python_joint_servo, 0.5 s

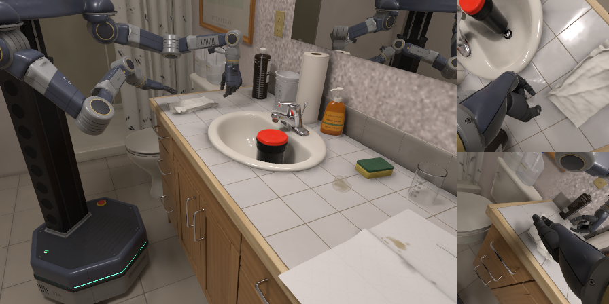R joints -17 52 -79 95 25 -63 38, 261 263 837, 6 16 -99, 33 93 17, 29, tips 56 104 74, 27 145 95, 4 150 106, -18 145 97, -40 123 85. L joints 49 74 -63 52 65 -101 -48, 513 437 875, -44 37 -82, -55 61 57, 14, tips 15 -26 124, 15 -68 125, 7 -44 74, -10 -40 66, -22 -39 60. Torso joints 517. Camera 967 -859 1324, -27 83 -49, 94 33 3
right.servo_j([-0.297, 0.906, -1.377, 1.660, 0.434, -1.103, 0.660])
right.gripper.move(0.029)
right.move_thumb(0.056, 0.104, 0.074)
right.move_index(0.027, 0.145, 0.095)
right.move_middle(0.004, 0.150, 0.106)
right.move_ring(-0.018, 0.145, 0.097)
right.move_little(-0.040, 0.123, 0.085)
left.servo_j([0.852, 1.300, -1.101, 0.900, 1.130, -1.771, -0.837])
left.gripper.move(0.014)
left.move_thumb(0.015, -0.026, 0.124)
left.move_index(0.015, -0.068, 0.125)
left.move_middle(0.007, -0.044, 0.074)
left.move_ring(-0.010, -0.040, 0.066)
left.move_little(-0.022, -0.039, 0.060)
torso.move(0.517)

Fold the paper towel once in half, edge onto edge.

right.servo_j([-0.296, 0.905, -1.378, 1.659, 0.433, -1.102, 0.660])
right.move_index(0.027, 0.146, 0.095)
right.move_middle(0.004, 0.153, 0.102)
left.servo_j([0.832, 1.345, -1.093, 0.839, 1.144, -1.780, -0.870])
left.gripper.move(0.015)
left.move_thumb(0.015, -0.025, 0.124)
left.move_index(0.015, -0.067, 0.125)
left.move_little(-0.021, -0.039, 0.060)
